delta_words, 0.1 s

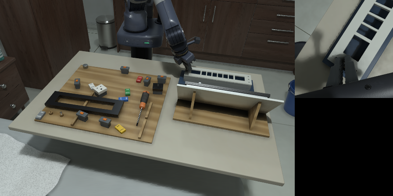R 207 647 1003, 39 88 26, 55 0 -83, 8. Base. Camera 715, 0 64 76, 100 0 0

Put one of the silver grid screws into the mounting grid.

R down 3 tipaway 0 open 14 B500500500
